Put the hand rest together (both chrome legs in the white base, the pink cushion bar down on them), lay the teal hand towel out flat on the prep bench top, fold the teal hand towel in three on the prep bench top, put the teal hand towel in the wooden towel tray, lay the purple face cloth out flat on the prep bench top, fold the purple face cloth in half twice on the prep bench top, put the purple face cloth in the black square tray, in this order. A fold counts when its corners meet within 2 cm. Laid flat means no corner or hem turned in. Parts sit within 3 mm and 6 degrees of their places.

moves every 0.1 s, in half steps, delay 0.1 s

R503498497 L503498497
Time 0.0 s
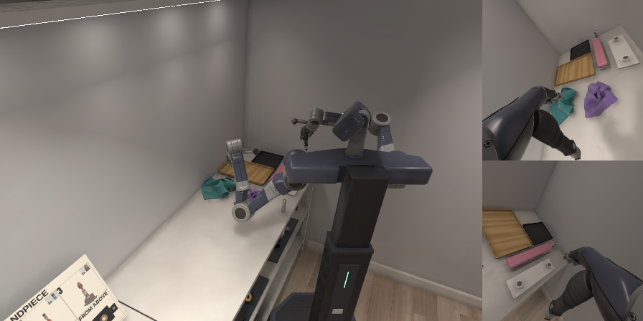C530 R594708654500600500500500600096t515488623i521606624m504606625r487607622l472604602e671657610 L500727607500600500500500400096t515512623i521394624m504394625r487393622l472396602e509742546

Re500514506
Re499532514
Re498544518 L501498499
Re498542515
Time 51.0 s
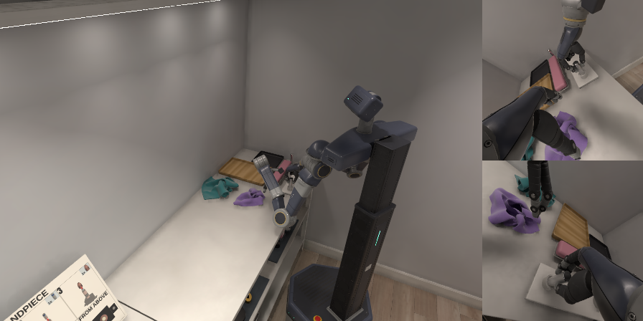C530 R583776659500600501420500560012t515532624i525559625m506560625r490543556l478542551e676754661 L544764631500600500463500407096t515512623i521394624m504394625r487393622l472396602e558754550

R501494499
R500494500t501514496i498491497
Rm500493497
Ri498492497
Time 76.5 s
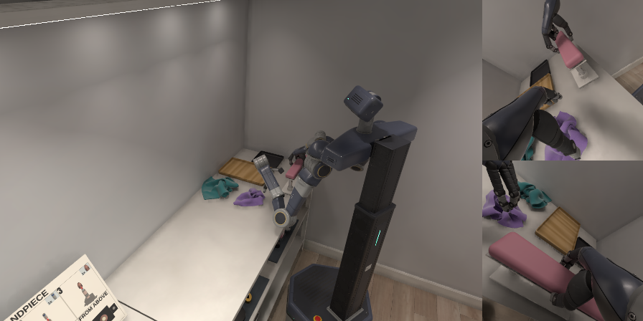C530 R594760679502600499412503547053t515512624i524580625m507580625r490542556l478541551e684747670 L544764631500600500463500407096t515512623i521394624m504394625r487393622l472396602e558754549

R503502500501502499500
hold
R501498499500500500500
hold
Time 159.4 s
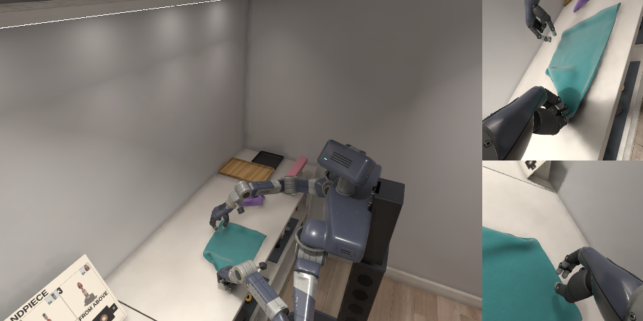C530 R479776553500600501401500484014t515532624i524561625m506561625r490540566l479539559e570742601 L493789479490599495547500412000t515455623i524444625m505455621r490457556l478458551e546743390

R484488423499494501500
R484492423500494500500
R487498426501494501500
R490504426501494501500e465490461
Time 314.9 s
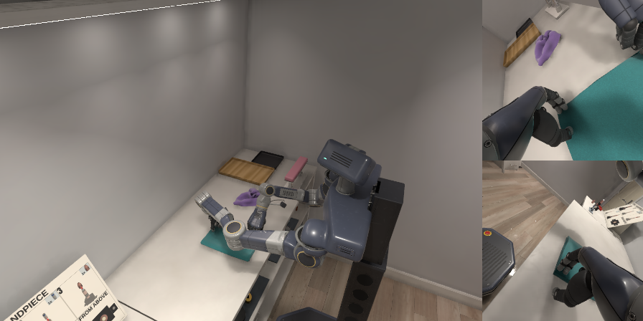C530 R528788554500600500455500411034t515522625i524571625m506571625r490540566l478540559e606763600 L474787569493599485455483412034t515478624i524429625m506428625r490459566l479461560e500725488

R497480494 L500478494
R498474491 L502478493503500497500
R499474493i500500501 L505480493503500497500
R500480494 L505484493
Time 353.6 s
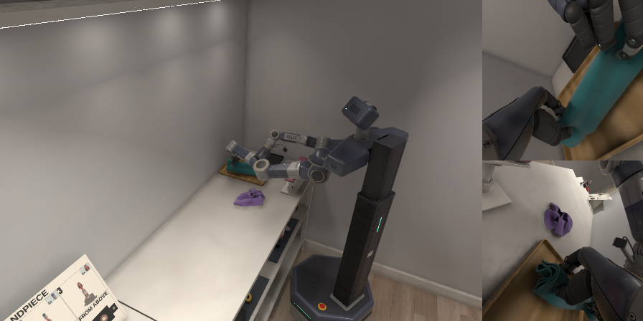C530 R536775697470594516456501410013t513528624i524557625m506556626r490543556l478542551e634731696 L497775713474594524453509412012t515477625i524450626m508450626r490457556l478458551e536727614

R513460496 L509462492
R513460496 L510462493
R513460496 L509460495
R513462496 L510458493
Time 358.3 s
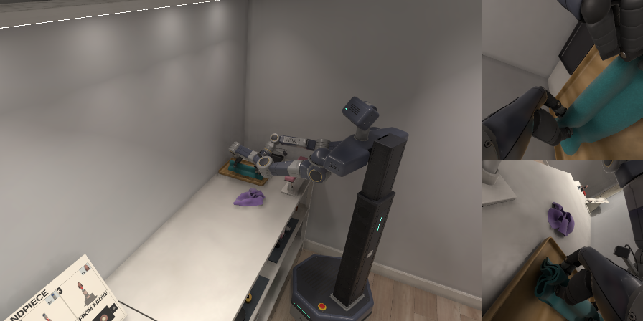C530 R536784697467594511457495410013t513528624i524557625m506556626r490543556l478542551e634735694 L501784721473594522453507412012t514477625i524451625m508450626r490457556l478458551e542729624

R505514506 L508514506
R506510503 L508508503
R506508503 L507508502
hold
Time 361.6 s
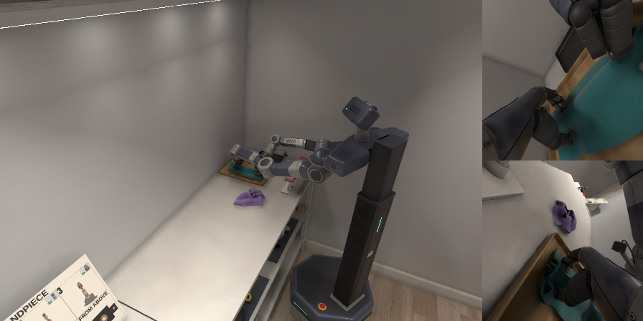C530 R537788700466594509458494409036t515524624i523578625m506573625r490541560l479540555e633735693 L501787720472594521454506411051t514487624i524420625m506422625r490460565l478461559e542731624

R504504502t501483500i501510500m500512500 Lt501508500i500491500m500490500
Rt502485500i501508500r500501503l500499502 Lt501509500i500492500m500494500
Rt502489500i501506500r500500502 Lt501508500i500494500
Rt503491500r500500502 Lt502507500
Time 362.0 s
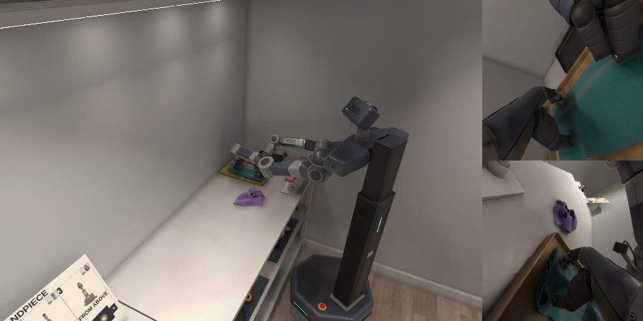C530 R537788701466594510458494409062t513509624i523586625m506587625r490541564l479538558e633734693 L501787721472594521454506412066t514493624i523412625m506411625r490460566l478461559e543730625

Rt503491499i500506500m500503500l500501501 L503504494499498499500t502509500i501494500m500497500
R506504500501502499500t503487499i500511499m500508500 L503504494497498500500t503513499i501489499m500492500
Rt503487499i500511499 Lt503513499i501489499
R507504502t503488499i501510499 L503504497t503510499
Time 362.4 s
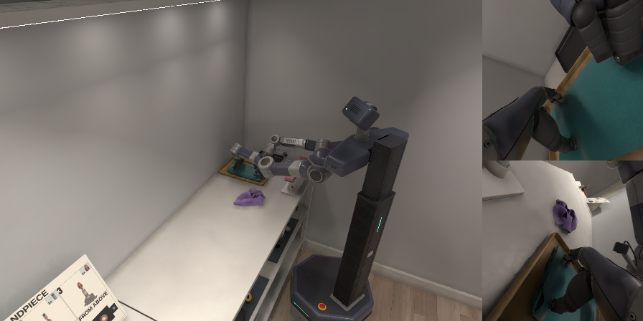C530 R537788700467594510458495410075t514501624i523592625m506591625r490541566l478539559e633735693 L501787721471594520454505411080t514501624i524405625m506407625r490460566l478461559e543730625

hold
Rt503495499i501502500 Lt503504499i500499500
Rt501505501i500496501m500498500 Lt502499501i500502501m500501500
Rt500512502i499492501m500496500r500500498l501500498 Lt501491502i499506502m500503500r500500499
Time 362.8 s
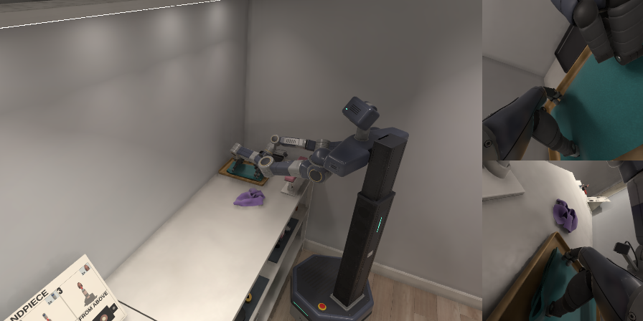C530 R538788701467594511457495410091t515492624i524602625m506595625r490541566l478539559e634735693 L502787721471594519454504411094t514509624i524397624m506403625r490460566l478461559e543730625

R504498499500500500500t500516502i499491501m500494500r500500497 L503500494t501486503i499509502m500506501r500500497l501500497
R503492497i500493501l501501497 L502494496t501486502m500505500
R501484499i500495501m500497500r500500497 L503486497r500500497
R503476500t501504500i500497500r500500497l500500498 L504476499t501493500i500503500m500502499r500500497l501499498
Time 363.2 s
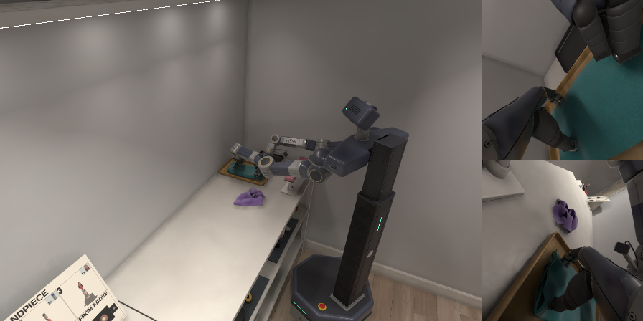C530 R538787701467594511457496410072t514504625i523593626m506590625r490541563l479539557e634735693 L501787721471594519455504411079t514500626i523405626m506408626r490460564l479461557e543730625

R507470505t501500500l500500498e506486513 L504466496t501498500l501499498
R512470511501502501500t500492499i500503499m500505500r500500502l500499502 L505460493t500509498i501496499m500493500r500500502l500500502e489480491
R516480521500504503500t500491499i500505499m500507500 L503466492
R518490526499504501500r500500502 L503474494
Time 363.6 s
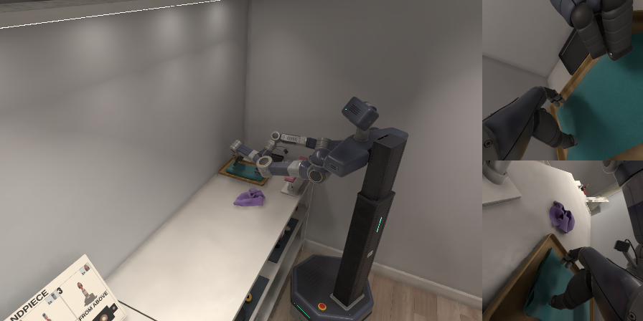C530 R538782702467594512457496410069t515506625i523591626m506589625r490540561l479540555e636733696 L501781721471594519455504411073t515496626i523407626m506408625r490460562l479460555e540727622

R520496531499504501500r500500502l500500502 L503480494r500500502l500500502
R518494532500504503500r500500502l500500502 L502476496r500500502l500500502
R521494532500504503500 L502478493
R521492532500506503500r500500501 L500480492
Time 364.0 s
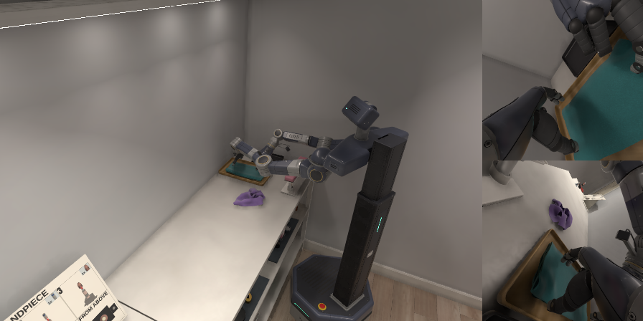C530 R541780709466593512454495411081t515499624i523595625m506595625r490540565l479539558e639733699 L501776720472594519455505411085t515503624i524403626m506402625r490460565l479461559e539725621

R520492534500506503500 L502480490499500501500
R517494533499504501500 L503480492
R517494531499504501500 L503482492
R516494526500504503500 L502482493
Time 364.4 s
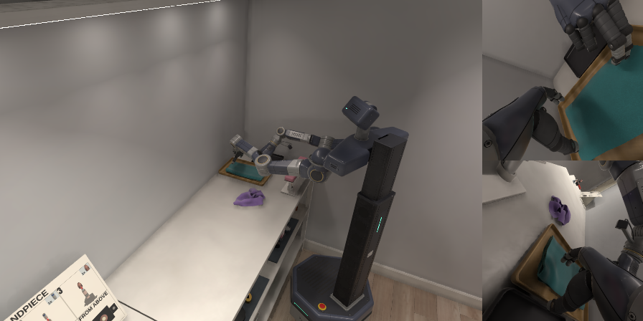C530 R545779717465593513451493413081t515499624i523595625m506595625r490540566l479539559e642733702 L501772718471594519454504411085t515503624i524403626m506402625r490460566l479461560e537724619

R515496519 L503484494
R509498510500502500500 L503488497
R506498503 L503494497
hold
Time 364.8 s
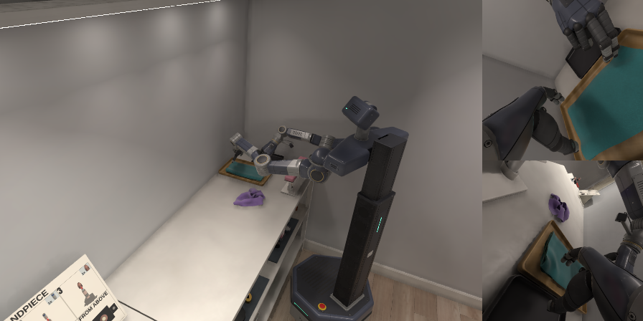C530 R547778722464592513449492414081t515499624i523595625m506595625r490540566l479539559e643732703 L500769717471594519454504411085t515503624i524403626m506402625r490460566l479461560e536723618

hold
hold
hold
R506496495t500507500i500492500m500493500
R508496490499498499500t500512500i500486500m500488500
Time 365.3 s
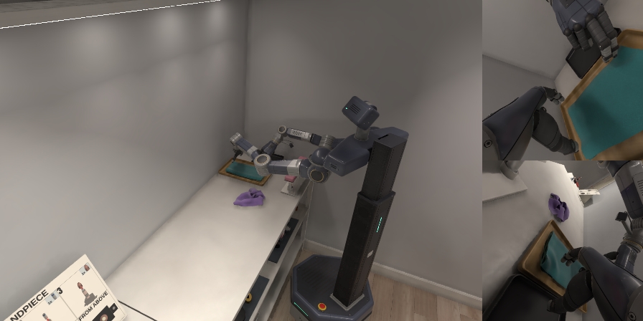C530 R547778722464592513449493414081t515499624i523595625m506595625r490540566l479539559e643732703 L500769717471594519454504411085t515503624i524403626m506402625r490460566l479461560e536723618

R509496486496496496500t500512500i500487500m500488500
R511494479495494494500t500511500i500487500m500488500
R514492477493494493500t500510500i500495500m500490500
R517492474490494492500t500503500i500495500m500495500
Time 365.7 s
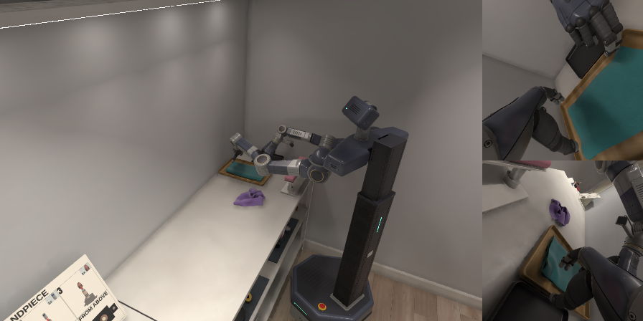C530 R549777718467594509451492413051t515513624i523578625m506580626r490540566l479539559e643732703 L500769717471594519454504411085t515503624i524403626m506402625r490460566l479461560e536723618

R518492475490494492500t500502500m500496500
R517494480493494493500t500499500i500500501m500499500
R511494485496496496500t500504499i500499500m500497499r500500499
R508494488497498497500t500503500m500499500r500500501
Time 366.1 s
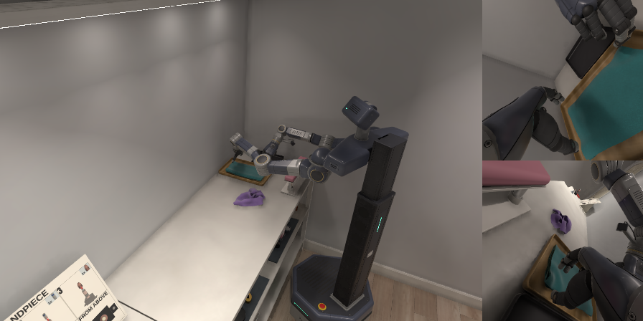C530 R552776714472596502455489411044t515516625i523576626m506575625r490540566l479539559e643732703 L501769717471594519454504411085t515503624i524403626m506402625r490460566l479461560e536723618

Rt500503500i500497500m500498500r499500500
Rt500506499i500496499m500497499r500500498l500500498
Rt500501500i501500500m500501500r500499500l500500501
Rt500499500i500501500r500500501l500500501
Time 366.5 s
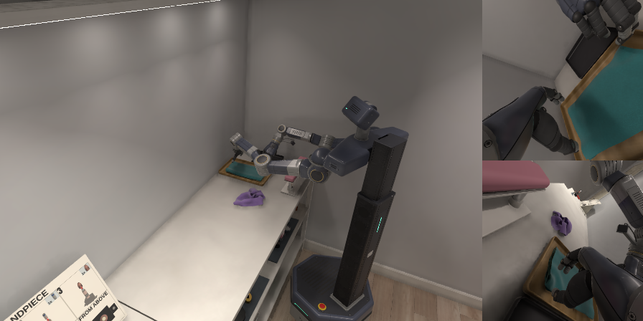C530 R552776713473596501455489411035t515522624i523572625m506572625r490540565l479539558e643732703 L500769717471594519454504411085t515503624i524403626m506402625r490460566l479461560e536723618

Rt500498501m500501501
R503500497t500504500i500498500m500497500r500501500l500500499
R501504499500498500500t500501500i500499500m500498500l501500500
R499508499t500504499i500498500m500498499l501500499
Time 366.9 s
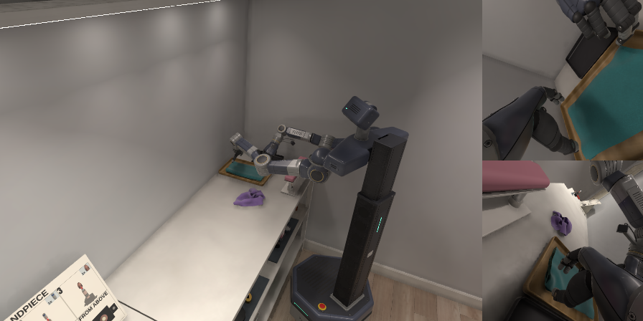C530 R552776713473596501455489411036t515522624i524573625m506572625r490541566l478539559e643732703 L501769717471594519454504411085t515503624i524403626m506402625r490460566l479461560e536723618

R494510497501498501500t500499500i500500501m500501500l500500501
R492516497501498501500i500500501m500501500
R490518495501496499500i500501500
R492518494i500500499
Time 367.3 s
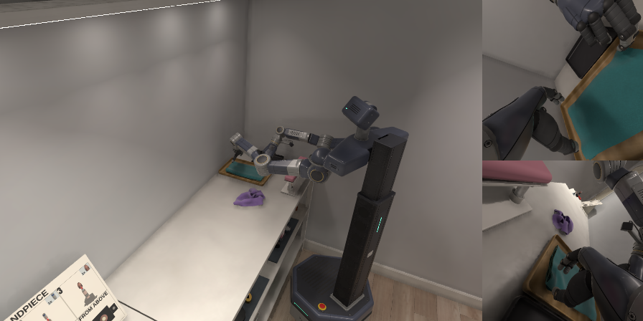C530 R550780713473596501457489410035t515522624i524572626m506573625r490541566l478539560e639730700 L501769717471594519454504411085t515503624i524403626m506402625r490460566l479461560e536723618

R495516494501498501500
R500518497
R506516497
R507516496
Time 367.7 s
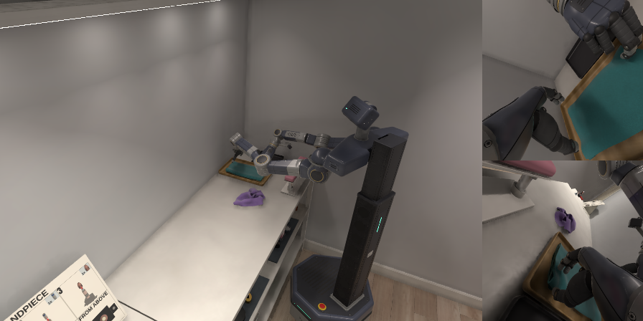C530 R548784712473596501458489410036t515522624i524572625m506573625r490541566l478539560e633727696 L500769717471594519454504411085t515503624i524403626m506402625r490460566l479461560e536723618

R509516498
R507508496
R507504496
hold
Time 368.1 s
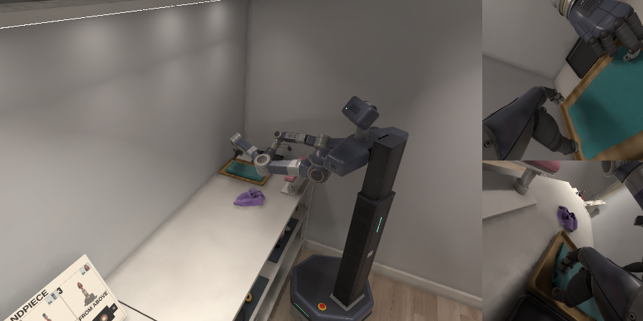C530 R549787712473596501458490410036t515522624i524572625m506573625r490541566l478539560e633728695 L500769717471594519454504411085t515503624i524403626m506402625r490460566l479461560e536723618

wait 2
Rt500505500i500496500m500496500
hold
Ri500496500m500495500
Rt500504500i500496500m500496500
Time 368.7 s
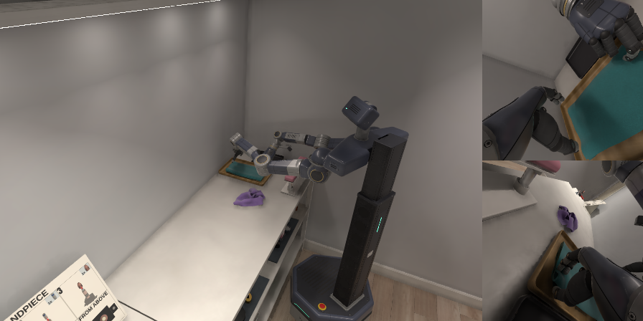C530 R549787712473596501458490410030t515525624i524570625m506570625r490541566l478539560e633728695 L500769717471594519454504411085t515503624i524403626m506402625r490460566l479461560e536723618

Rt500504500i500496500m500496500
Ri500496500m500496500
Rt500504500i500495500m500495500
Rt500504500i500495500m500495500
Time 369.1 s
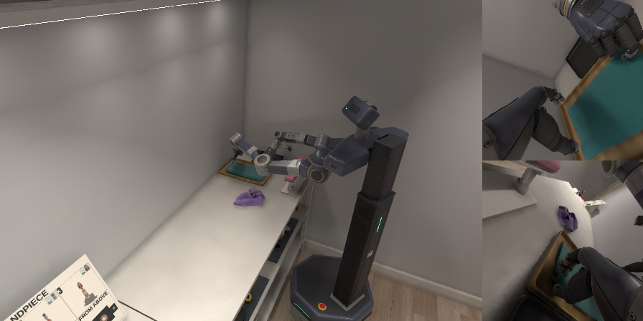C530 R549787712473596501458490410022t515529624i524567625m506565625r490541566l478539560e633728695 L500769717471594519454504411085t515503624i524403626m506402625r490460566l479461560e536723618

Rt500504500i500495500m500495500
Rt500505500i500494500m500495500
Rt500505500i500494500m500495500
Rt500506500i500494500m500494500
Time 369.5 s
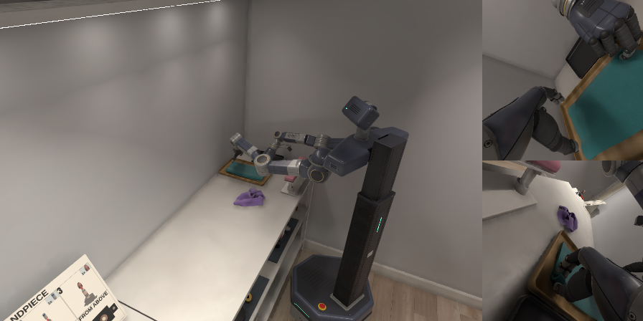C530 R549787712473596501458490410014t515531625i524561626m506560626r490541566l478539560e633728695 L500769717471594519454504411085t515503624i524403626m506402625r490460566l479461560e536723618

Rt500508499i500493499m500494499
Rt500505499i500493499m500494499
Ri499493499m500494499
Rt499503499m500494500
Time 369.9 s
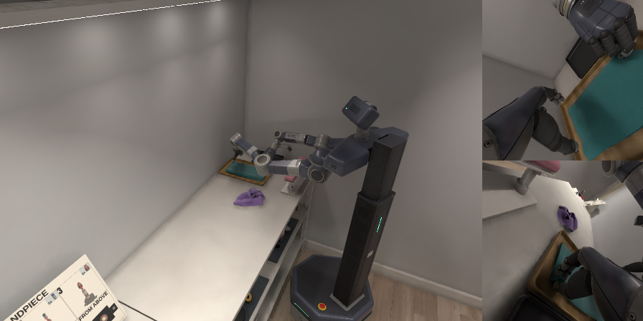C530 R549787712473596501458490410007t516533626i524555626m506555626r490541566l478539560e633728695 L501769717471594519454504411085t515503624i524403626m506402625r490460566l479461560e537723618

Ri499494499m500494500
Ri500494499m500494500
Rt499511497i499497499m500498498l501500499
Rt500517496i498495498m500496497r500500498l501500498
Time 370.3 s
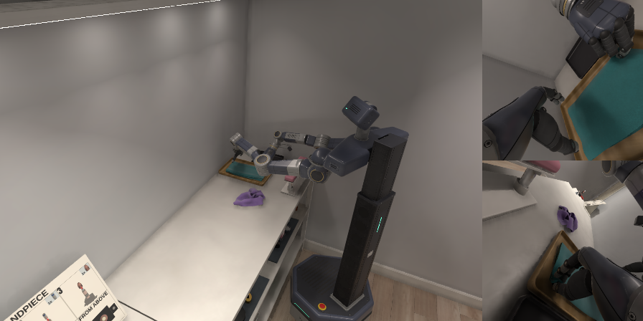C530 R549787712473596501458490410005t516530626i524551626m506550627r490541566l478539560e633728695 L501769717471594519454504411085t515503624i524403626m506402625r490460566l479461560e537723618

Rt500520495i498495498m499494496r500500497l501500497
Rt501519495r500500497
Rr500500497l501500497
Rr500500497
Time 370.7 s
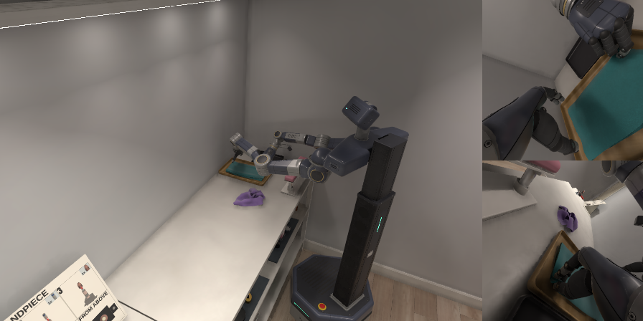C530 R549787712473596501458490410002t515533626i524549625m506551626r490541563l479539557e633728695 L501769717471594519454504411085t515503624i524403626m506402625r490460566l479461560e537723618

Rl500500498
Rr500500497l500500498
R505498493l500500498
R503494494r500501497l500501498
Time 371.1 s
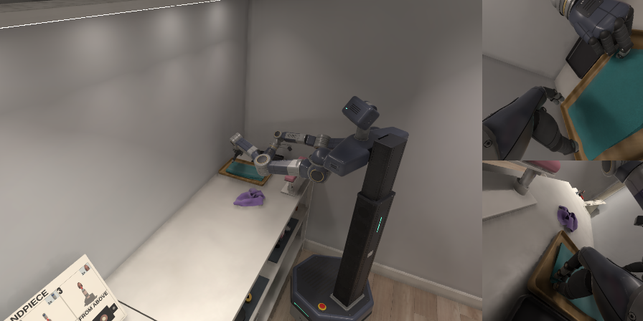C530 R549787712473596501458490410002t515533626i524549625m506551626r490540559l479539554e633728695 L501769717471594519454504411085t515503624i524403626m506402625r490460566l479461560e537723618

R503490494i498495498l500501498
R502482493
R503480492r499501499l500501499
R503478492500500500500l500501499
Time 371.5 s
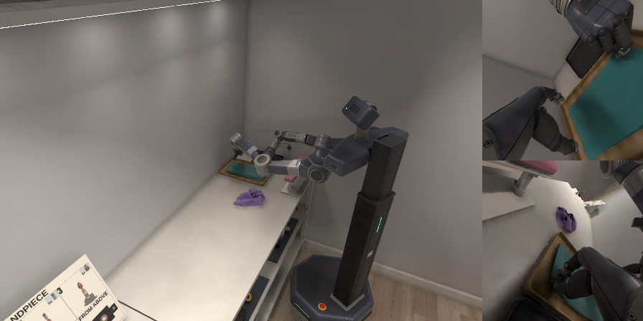C530 R548784711473596501458490410002t515533626i523549625m506551626r490541557l479540552e633728696 L500769717471594519454504411085t515503624i524403626m506402625r490460566l479461560e536723618

R505480493r500501499
R503482492r500501499l500501499
R503484492
R503488494
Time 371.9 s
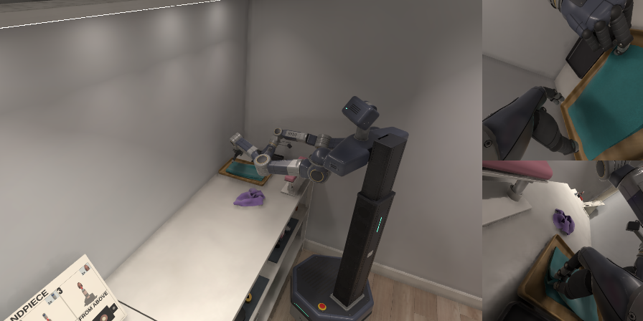C530 R548781710473596501458490410002t515533626i523549625m506551626r490542556l478541551e635729697 L500769717471594519454504411085t515503624i524403626m506402625r490460566l479461560e536723618

R504490496
hold
hold
hold
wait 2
